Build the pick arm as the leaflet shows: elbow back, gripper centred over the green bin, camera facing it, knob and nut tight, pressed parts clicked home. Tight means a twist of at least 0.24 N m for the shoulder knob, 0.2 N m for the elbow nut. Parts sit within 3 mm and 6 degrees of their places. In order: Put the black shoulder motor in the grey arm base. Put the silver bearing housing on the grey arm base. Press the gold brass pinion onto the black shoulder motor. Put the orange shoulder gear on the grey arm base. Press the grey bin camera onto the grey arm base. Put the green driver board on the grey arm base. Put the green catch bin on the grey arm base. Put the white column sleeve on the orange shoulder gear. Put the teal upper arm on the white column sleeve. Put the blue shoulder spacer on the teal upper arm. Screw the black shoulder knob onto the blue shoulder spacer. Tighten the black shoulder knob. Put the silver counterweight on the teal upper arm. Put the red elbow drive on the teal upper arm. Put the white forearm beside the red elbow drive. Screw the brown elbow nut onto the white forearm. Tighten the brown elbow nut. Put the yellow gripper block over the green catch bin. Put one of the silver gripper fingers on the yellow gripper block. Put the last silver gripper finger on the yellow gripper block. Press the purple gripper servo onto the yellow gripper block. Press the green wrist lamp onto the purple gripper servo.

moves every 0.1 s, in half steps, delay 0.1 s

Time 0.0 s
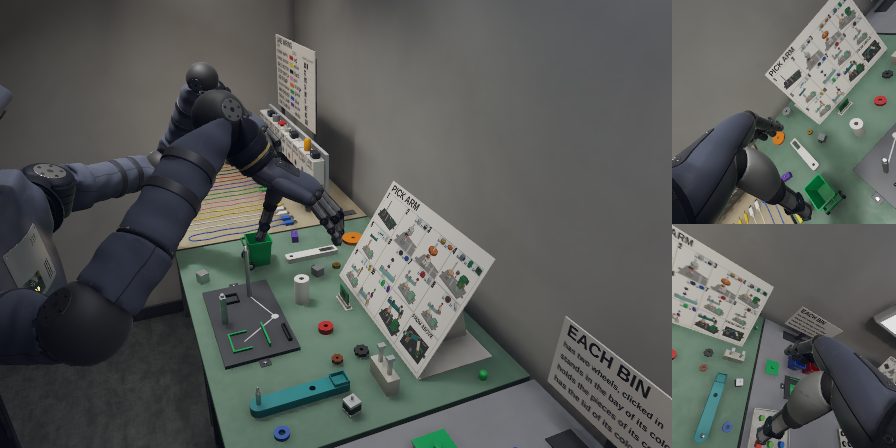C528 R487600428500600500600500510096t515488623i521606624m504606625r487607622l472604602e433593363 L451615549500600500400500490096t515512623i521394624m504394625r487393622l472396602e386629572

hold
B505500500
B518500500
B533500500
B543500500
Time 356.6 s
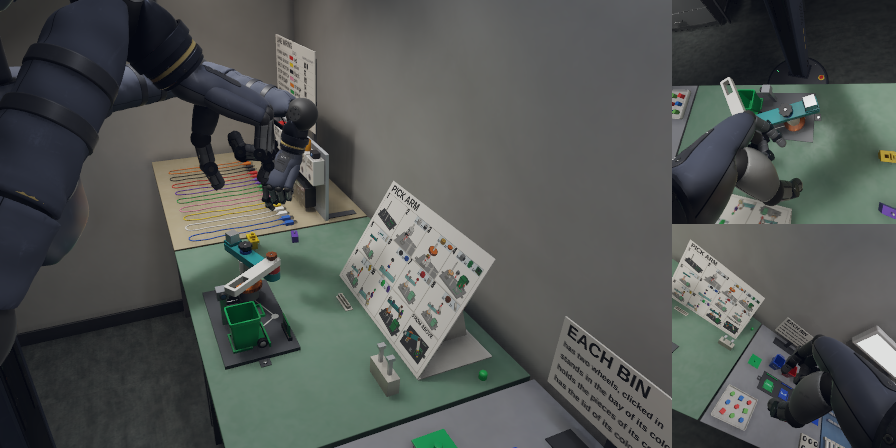C528 R473560390500600500593500537023t514521624i515574625m506543574r490540566l479539559e429564324 L467635542501589546539458582030t515485624i515422625m507457574r490460566l478461560e410566571

L474502590513412478500e415492549
L469502587509410479500e412496544
L466502582505410478500
L464502574501410477500
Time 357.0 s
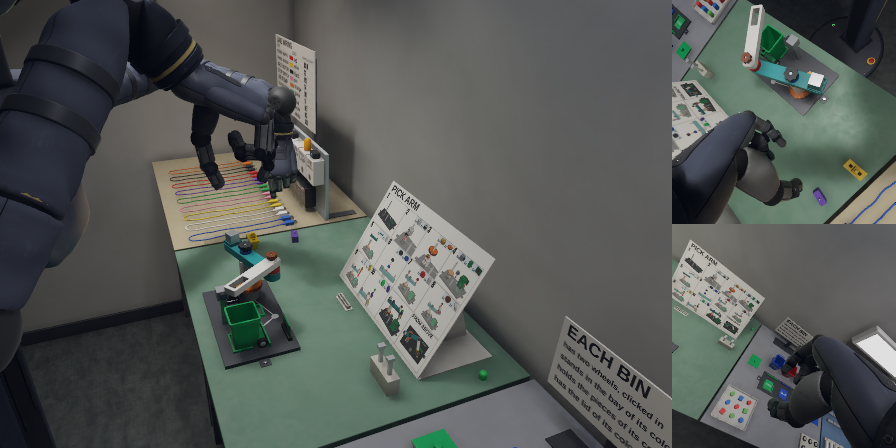C528 R473560390500600500593500537023t514521624i515574625m506543574r490540566l479539559e430564324 L460636561483587547473450583030t515485624i515422625m507457574r490460566l478461560e391566581

L465500568498410476500e404508527
L465500562494414475500e404506519
L466500555490418476500e404508512
L464500550486422477500e407514506
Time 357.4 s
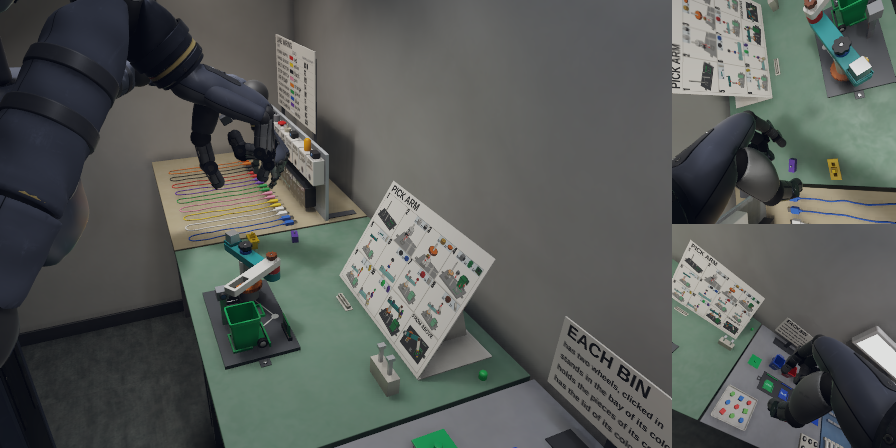C528 R473560390500600500593500537023t514521624i515574625m506543574r490540566l479539559e429564324 L452636575474593528420464548030t515485624i515422625m507457574r490460566l478461560e370567586

L467498545484426475500
L470496538482432476500
L472496531480438478500
L475494526480444478500
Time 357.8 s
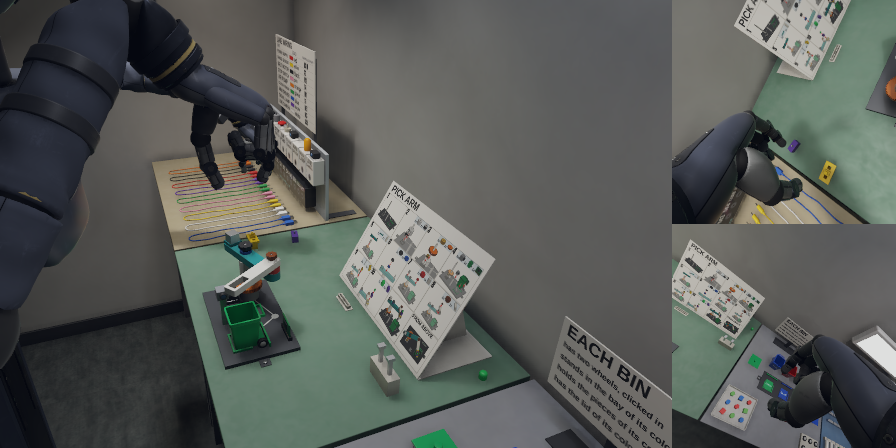C528 R473560390500600500593500537023t514521624i515574625m506543574r490540566l479539559e429564324 L446636582484599502401484503030t515485624i515422625m507457574r490460566l478461560e351571585

L479492524483450479500
Re500500498 L480494519483458481500e445518486
L483494514484466483500e454520486
L486494511487472487500
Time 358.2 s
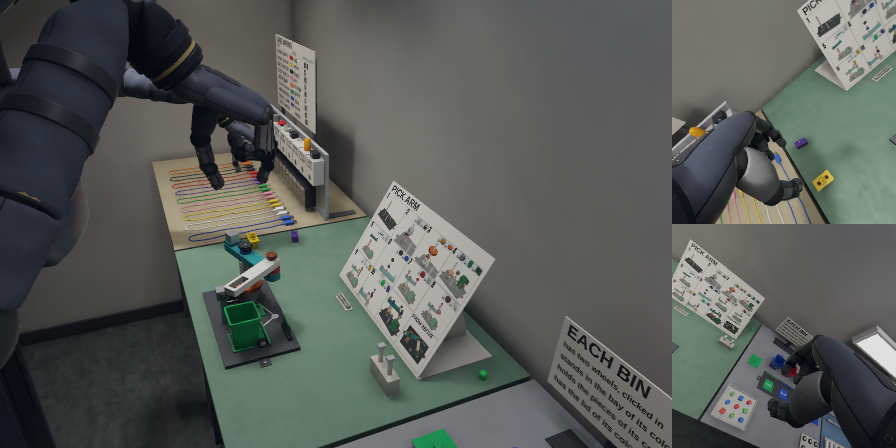C528 R473560390500600500593500537023t514521624i515574625m506543574r490540566l479539559e429564324 L442634586500599486404496472030t515485624i515422625m507457574r490460566l478461560e339574582

L490496509489478490500
L493496506494484491500
L497498503497492495500
hold
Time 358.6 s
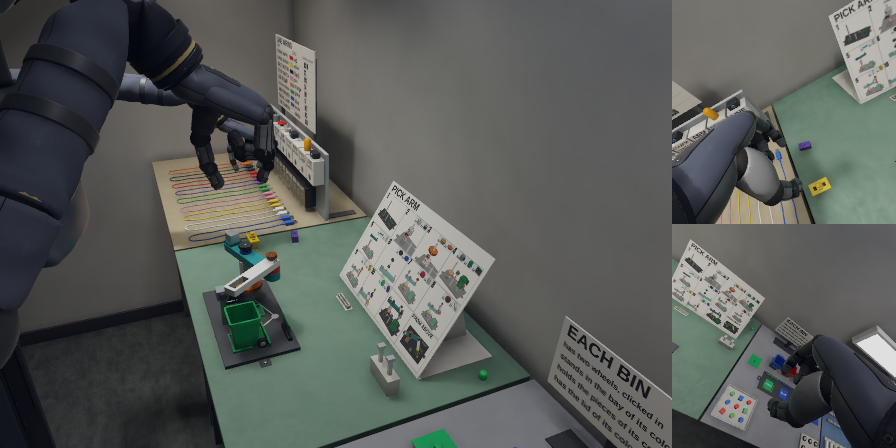C528 R473560390500600500593500537023t514521624i515574625m506543574r490540566l479539559e430564324 L441633587509598481408500460030t515485624i515422625m507457574r490460566l478461560e335575581

hold
Re493492496 L500528502e511482504
L502560501e518484506
L502586500
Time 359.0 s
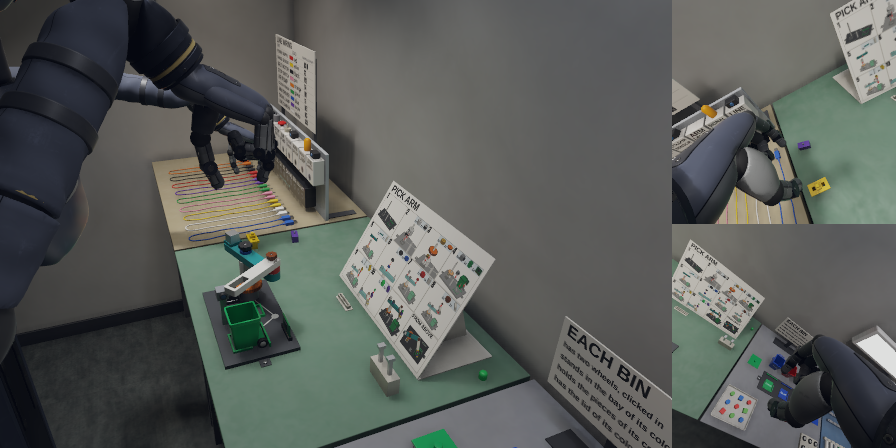C528 R473559390500600500593500537023t514521624i515574625m506543574r490540566l479539559e429563323 L441640587508598481408500460030t515485624i515422625m507457574r490460566l478461560e337573581

L500598500
L498604500
L500604500
L502600500
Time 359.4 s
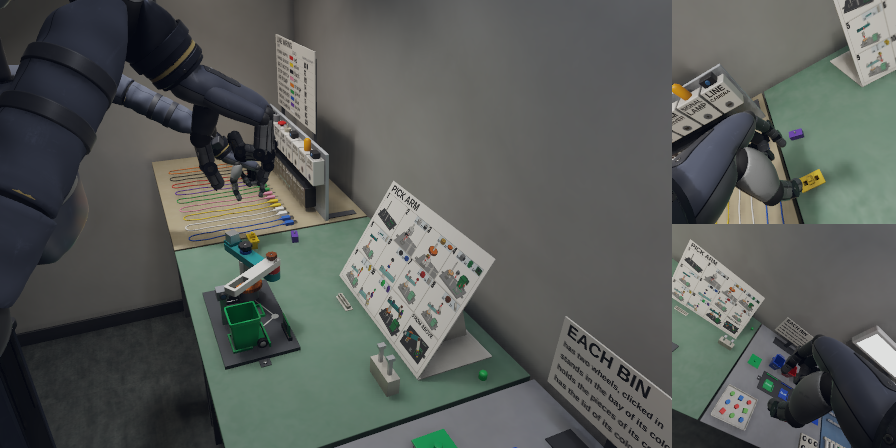C528 R473560390500600500593500537023t514521624i515574625m506543574r490540566l479539559e429563323 L441665587508598481408500461030t515485624i515422625m507457574r490460566l478461560e347571584

L504592499e572508510
Re504504501 L502574500e554520504
Re504502501 L500554502e531524501
L499528502500498500500
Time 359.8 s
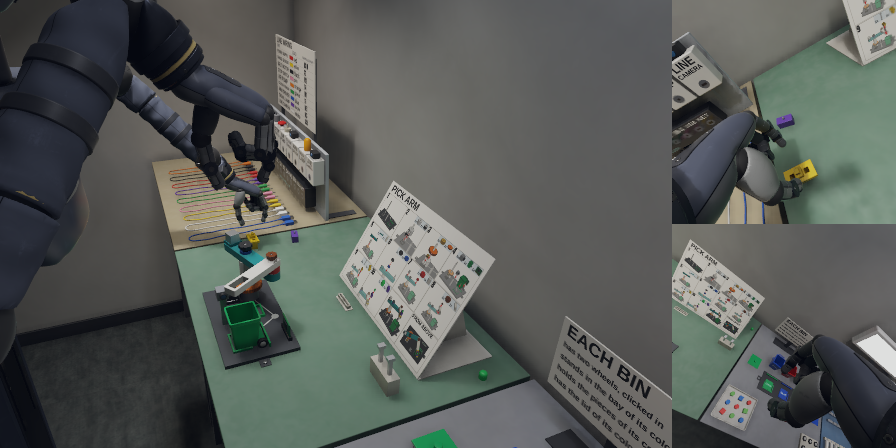C528 R474560390500600500593500537023t514521624i515574625m506543574r490540566l479539559e429563324 L441679587508598481408500461030t515485624i515422625m507457574r490460566l478461560e360575586

L498508500
hold
hold
hold
